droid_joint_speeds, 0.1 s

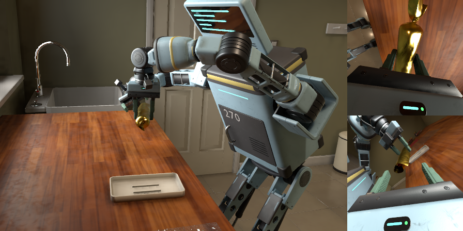R joints 49 83 -30 115 -5 46 -67, 452 -260 148, 28 96 0, 83 -24 -50, 85. L joints 152 -7 -117 68 -46 78 120, 508 -76 151, 0 -1 -100, 85 -52 0, 45. Torso joints 394. Camera 1014 936 495, -51 -81 -29, -85 52 4

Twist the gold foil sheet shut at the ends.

[0.00, 0.00, 0.00, 0.00, 0.00, 0.00, 0.00, 0.23, 0.04, -0.03, -0.07, 0.00, 0.07, -0.02, 0.39, 0.63, 0.000]
